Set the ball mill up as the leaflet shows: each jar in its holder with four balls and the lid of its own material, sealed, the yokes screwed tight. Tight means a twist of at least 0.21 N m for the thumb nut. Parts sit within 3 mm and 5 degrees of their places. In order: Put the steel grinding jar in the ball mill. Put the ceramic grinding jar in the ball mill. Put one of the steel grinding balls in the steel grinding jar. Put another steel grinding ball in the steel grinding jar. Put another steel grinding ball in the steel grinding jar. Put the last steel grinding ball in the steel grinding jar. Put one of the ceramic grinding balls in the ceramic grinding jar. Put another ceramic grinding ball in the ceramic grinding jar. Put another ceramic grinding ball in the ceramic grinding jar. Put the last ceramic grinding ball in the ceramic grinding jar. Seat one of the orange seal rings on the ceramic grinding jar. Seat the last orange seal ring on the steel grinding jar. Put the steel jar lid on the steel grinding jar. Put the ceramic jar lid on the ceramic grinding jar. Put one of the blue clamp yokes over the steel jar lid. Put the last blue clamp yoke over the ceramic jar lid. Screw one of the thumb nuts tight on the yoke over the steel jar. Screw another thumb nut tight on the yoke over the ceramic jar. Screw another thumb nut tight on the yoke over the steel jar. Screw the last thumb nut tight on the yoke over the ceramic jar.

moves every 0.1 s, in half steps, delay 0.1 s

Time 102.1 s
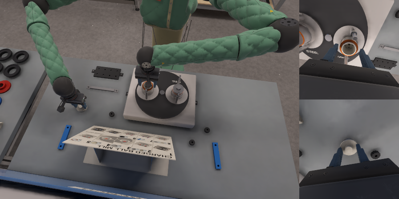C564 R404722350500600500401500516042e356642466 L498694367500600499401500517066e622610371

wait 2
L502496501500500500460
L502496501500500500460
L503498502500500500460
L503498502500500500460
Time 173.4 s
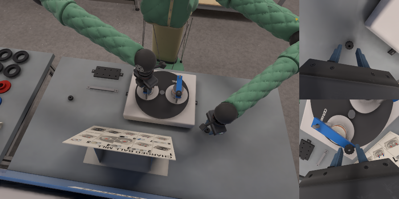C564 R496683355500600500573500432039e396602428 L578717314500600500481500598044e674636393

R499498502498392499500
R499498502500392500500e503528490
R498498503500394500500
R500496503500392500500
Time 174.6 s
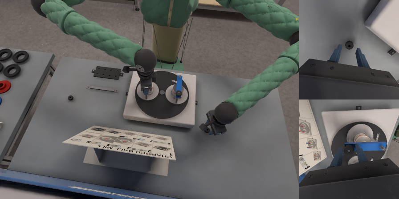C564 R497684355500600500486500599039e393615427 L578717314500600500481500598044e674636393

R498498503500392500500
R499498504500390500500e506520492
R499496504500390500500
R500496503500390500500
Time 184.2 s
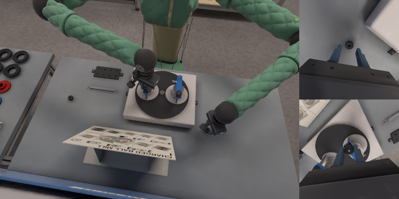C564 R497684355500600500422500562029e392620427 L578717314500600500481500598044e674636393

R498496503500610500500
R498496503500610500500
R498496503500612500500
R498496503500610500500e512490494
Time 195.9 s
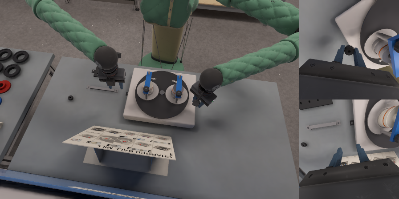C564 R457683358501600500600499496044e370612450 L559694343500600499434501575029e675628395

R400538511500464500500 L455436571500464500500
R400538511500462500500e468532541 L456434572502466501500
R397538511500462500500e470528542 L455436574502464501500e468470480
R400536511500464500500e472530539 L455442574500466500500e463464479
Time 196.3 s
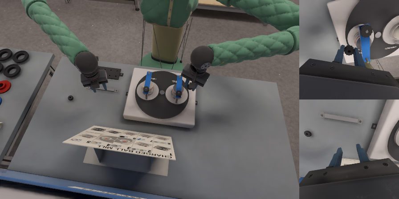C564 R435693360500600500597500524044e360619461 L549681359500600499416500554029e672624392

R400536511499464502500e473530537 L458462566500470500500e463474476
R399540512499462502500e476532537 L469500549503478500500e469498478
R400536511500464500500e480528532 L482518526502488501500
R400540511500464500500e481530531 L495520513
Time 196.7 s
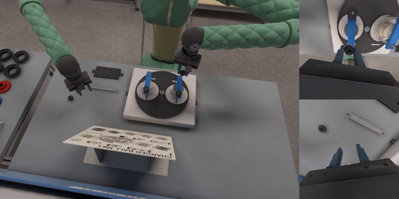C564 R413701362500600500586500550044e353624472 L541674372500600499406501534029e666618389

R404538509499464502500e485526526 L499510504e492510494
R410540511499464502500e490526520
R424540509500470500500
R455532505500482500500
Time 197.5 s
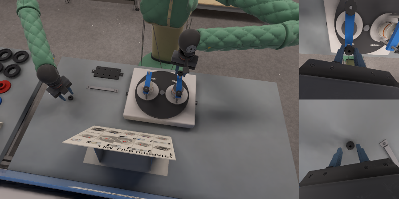C564 R385718365500600500563500578044e347632483 L540678373500600499406500533029e665619389

hold
hold
hold
hold
R504496501 L506498502
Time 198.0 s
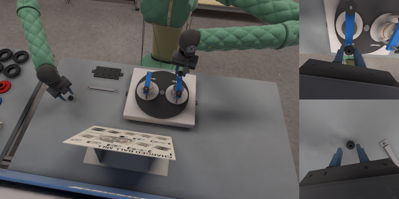C564 R385717364500600500563500578044e348632483 L540678373500600499406500533029e665619389

hold
hold
L502498501
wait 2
L500502500
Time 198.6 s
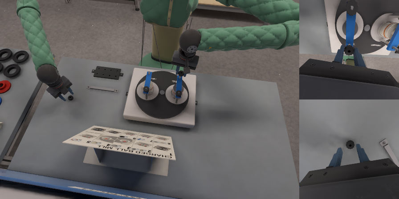C564 R385717364500600500563500578044e348632482 L540678373500600499406500533029e666619389

L500506500501500498500
L500512503
L500516503
L502516501
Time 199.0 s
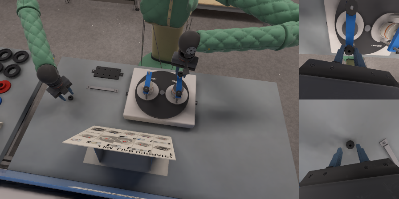C564 R385717364500600500563500578044e348632482 L540680373501600500406501533029e665620388

L502516501
L502510501
hold
hold
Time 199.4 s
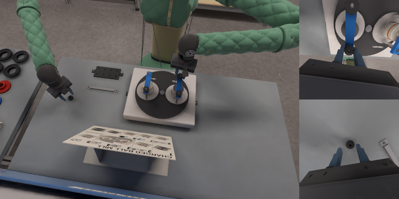C564 R385717364500600500563500578044e348632482 L540683373501600500406501533029e665621388

L502500501502544501500
L502500501502590501500
L502500501500606500500e494510495
L502500501499610502500
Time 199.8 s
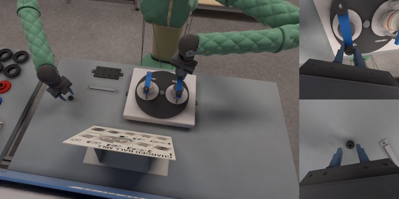C564 R385717364500600500563500578044e348632482 L540683373501600500421500561029e665623388

Re507500485 L500500503502610501500e494510495
L500500503502608501500
L500500503502610501500e493508492
Re505506487 L500500503500610500500
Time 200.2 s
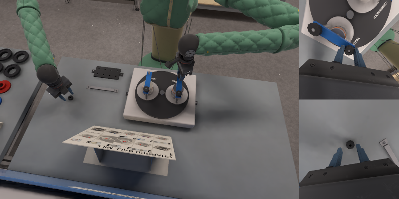C564 R385717364500600500563500578044e348632482 L540683373500600500490500600029e665624388

L500500503500608500500e492508494
L500500503502608501500
L500500503500608500500
L500500503500608500500e491508493
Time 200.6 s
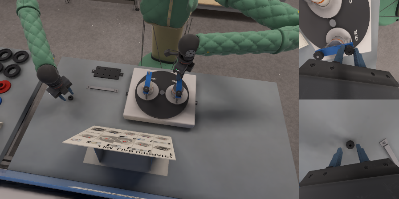C564 R385717364500600500563500578044e348631482 L540683373500600500566500575029e666625388

Re505512487 L500500503500608500500
L500500503500610500500e492506494
L502500504501608498500
L502500504500610500500
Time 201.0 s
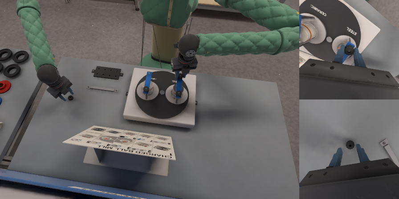C564 R385718364500600500563500578044e348632482 L540683373500600500600500504029e666626388

L502500504501606498500e492510494
L502500504501608498500
L502500504500608500500e492508494
Re507504485 L503498502500600500500
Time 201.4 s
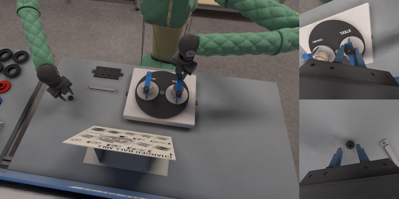C564 R385718364500600500563500578044e348632482 L540683373500600500571500429029e666628388

L503498502500564500500e492504494
Re505512487 L503498502500522500500
Le492498494
Re505514487
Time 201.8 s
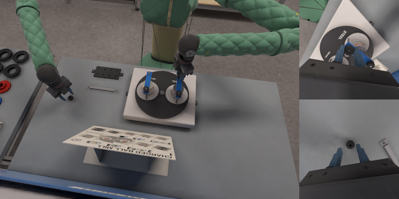C564 R385717364500600500563500578044e348631482 L540683373500600500530500405029e666628388

R503492500 Le492498494
Re505514487
Le491500495
hold
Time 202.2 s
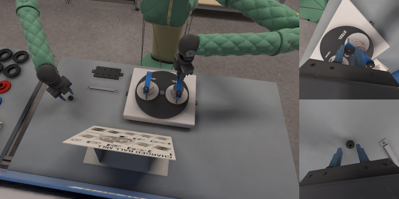C564 R385717364500600500563500578044e348631482 L540683373500600500530500405029e666628388

hold
L503498502500500500510
hold
hold
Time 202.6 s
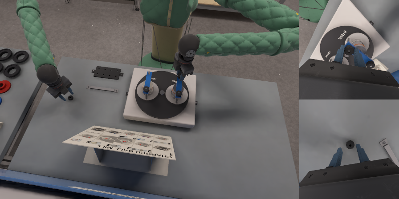C564 R385717364500600500563500578044e348632482 L540683373500600500530500405029e666628388

hold
L502498501500492500500
L499498502500454500500
L499496502500414500500e491498493
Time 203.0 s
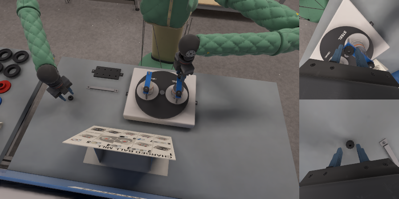C564 R385717364500600500563500578044e348632482 L540684373500600500532500405039e666628388

L502496501500396500500
L503498502500394500500e492496497
L503500502500390500500
L502496501500390500500
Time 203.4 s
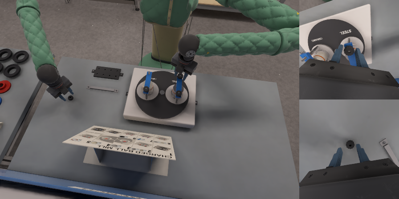C564 R385717364500600500563500578044e348632482 L540684373500600500586500449039e666627388

L502496501500392500500e491496493
Re507504485 L502498501501392498500
L500498503500392500500e489494494
L500500503500390500500
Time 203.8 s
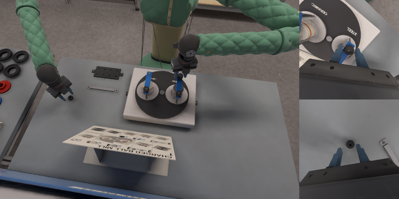C564 R385717364500600500563500578044e348631482 L540683373500600500596500528039e666626388

L500492500498392499500
L503500502500392500500e491498495
L502498501500390500500
L502496501500390500500
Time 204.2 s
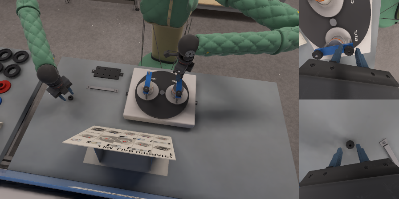C564 R385717364500600500563500578044e348631482 L540684373500600500545500589039e666625388

L500498503500394500500e491496495
L502498501500392500500
L502496501500392500500
L503496502500394500500e494496495
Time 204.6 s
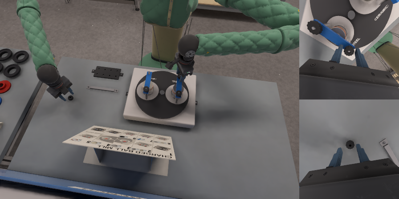C564 R385717364500600500563500578044e348632482 L540684373500600500464500593039e665624388

L502498504500394500500
L500498503500394500500e491494495
L502500501500390500500
L502496501500392500500
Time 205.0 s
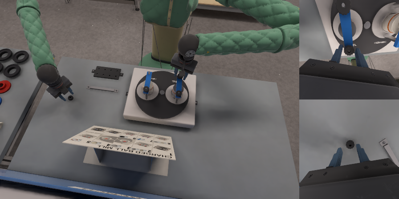C564 R385717364500600500563500578044e348632482 L540684373500600500408500539039e665622388

L502496501500390500500e492494494
L502498501500392500500
L502496501498392499500
L502500504500392500500e492498497
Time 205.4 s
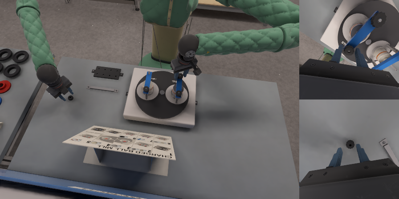C564 R385717364500600500563500578044e348631482 L540683373500600500409500459039e665621388

L500498503499390502500
L502496501499398502500
L502496501500438500500
hold
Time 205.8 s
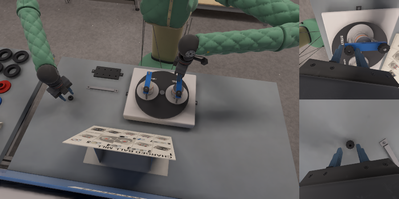C564 R385717364500600500563500578044e348632482 L540683373500600500465500406039e665620389

hold
hold
L502496501500500500461
hold
hold
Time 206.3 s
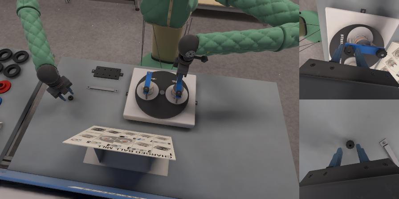C564 R385717364500600500563500578044e348632482 L540683373500600501475501403039e665620388

hold
L500498503500524500500e492498494
L500498503500568500500
L500498503500598500500
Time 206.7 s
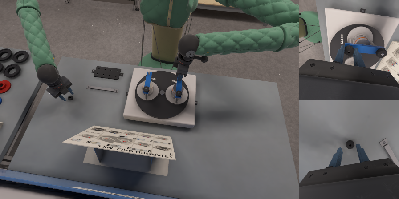C564 R385717364500600500563500578044e348632482 L540683373500600501468501405027e665620388

L500498503500606500500e494508495
L500498503500608500500
L500498503500608500500e495510493
L500498503502610501500
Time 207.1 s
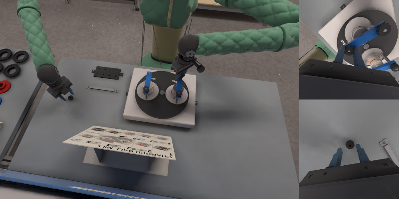C564 R385717364500600500563500578044e348633483 L540683373501600500412501453027e665621388

L500498503502608501500e495508493
L500498503502610501500
L500498503500610500500
L500498503502610501500e495510493
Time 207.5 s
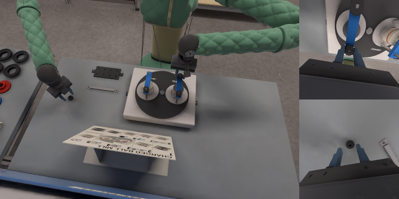C564 R385717364500600500563500578044e348632482 L540683373500600500406500533027e665622388

L502498504502610501500
L503498502500606500500
L503498502500608500500e494508495
L500498503502608501500
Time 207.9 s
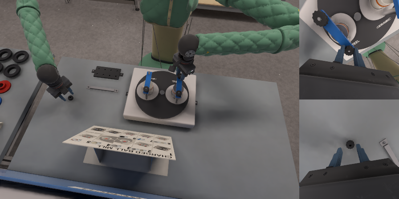C564 R385717364500600500563500578044e348631482 L540684373500600500460500592027e665624388

L502498501500606500500
L502496501500608500500e492508494
L502496501500610500500
L502496501500608500500
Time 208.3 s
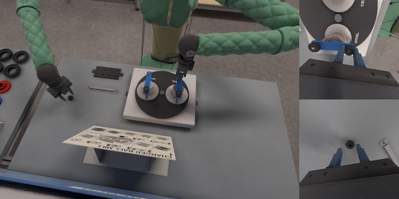C564 R385717364500600500563500578044e348631482 L540684373500600500540500592027e666625388

L502496501500608500500e492506494
Re505512487 L502496501500610500500
L502496501500610500500e492506494
L502496501500610500500
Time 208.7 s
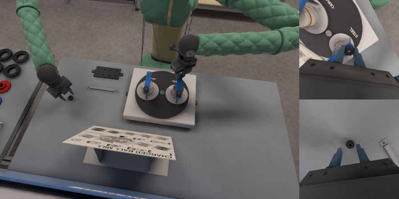C564 R385717364500600500563500578044e348631482 L540684373500600500594500535027e666626388

L502496501500608500500
L502496501500606500500e491506495
L502496501500608500500
L502496501500608500500e492506494
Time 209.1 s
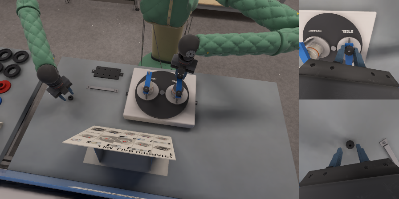C564 R385717364500600500563500578044e348632482 L540684373500600500589500454027e666627388

R502494501 L502496501500608500500
L502496501500584500500
L502496501500542500500
hold
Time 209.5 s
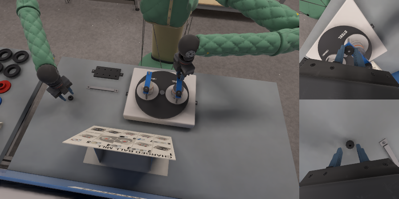C564 R385717364500600500563500578044e348631482 L540684373500600500535500406027e666628388

hold
hold
L502496501500498500512
hold
hold
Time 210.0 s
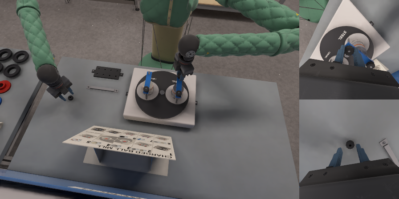C564 R385717364500600500563500578044e348631482 L540684373500600500530500405027e666628388

hold
hold
hold
L500498503500476500500
L500498503500434500500
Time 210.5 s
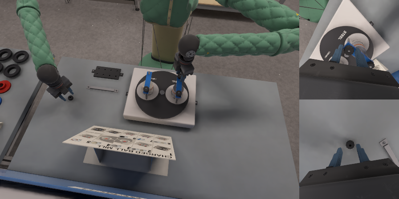C564 R385717364500600500563500578044e348631482 L540683373500600500531500405039e666628388

L500498503500402500500e492498494
Re507506485 L503498502498394499500
L503496502498390499500e492496497
L502498501500392500500
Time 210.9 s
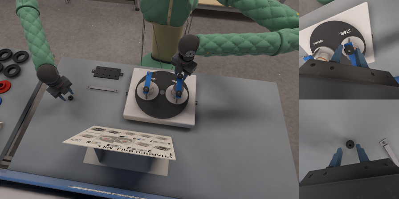C564 R385717364500600500563500578044e348631482 L540683373500600500581500441039e666628387

L500492500500392500500
L500498503500394500500e492498494
L502498501500390500500
L502498501500392500500e492496494
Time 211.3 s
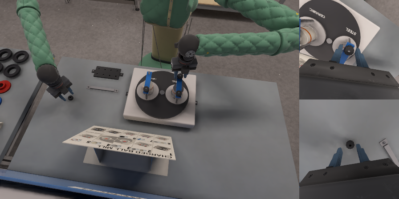C564 R385717364500600500563500578044e348632482 L540683373500600500598500518039e666627388

L503500502500392500500
L502498501498392499500
L502498501500392500500e491498495
L500496503500392500500
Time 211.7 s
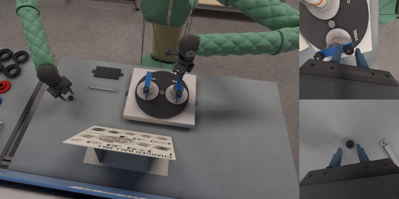C564 R385717364500600500563500578044e348630482 L540684373500600500554500584039e666627388

L502496504500390500500
L502496501500392500500e492496494
Re505510487 L502498501500392500500
L502498501500392500500e491496495
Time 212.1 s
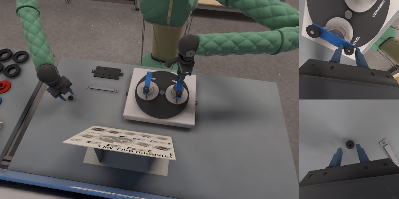C564 R385717364500600500563500578044e348630482 L540683373500600500475500597039e666625388

L500500503500392500500
L500492500500394500500
L502500504500390500500e494498495
L502498501500394500500
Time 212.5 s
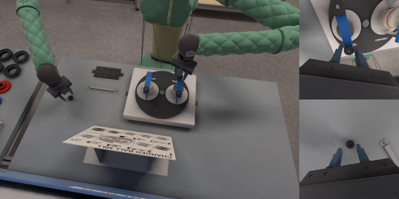C564 R385717364500600500563500578044e348631482 L540683373500600500412500548039e665624388

L502496501500394500500
L502498501500392500500e492498497
L502498501498392499500
L502496501498392499500
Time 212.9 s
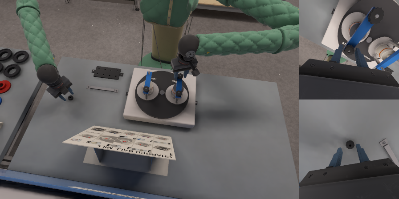C564 R385717364500600500563500578044e348631482 L540684373500600500405500470039e665623388

L500496503500392500500e494496495
L502498504500390500500
L503498502500418500500
L502498501499460502500
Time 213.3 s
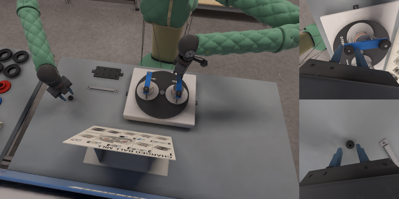C564 R385717364500600500563500578044e348632482 L540683373501600500456501410039e665622388

L502498501499490502500
hold
hold
L500496503500502500461
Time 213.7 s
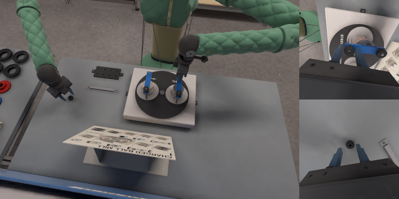C564 R385717364500600500563500578044e348632482 L540684373500600500474500403039e666622388

hold
L502498501500500500500
hold
hold
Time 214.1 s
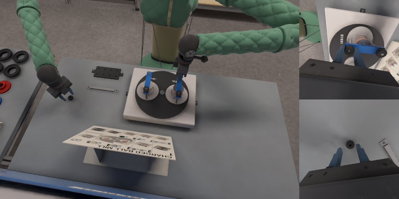C564 R385717364500600500563500578044e348632482 L540683373500600500473500404028e666622388

hold
L502498501500524500500e491498493
L502498501500568500500
L502498501500598500500
L502498501500606500500e492508494
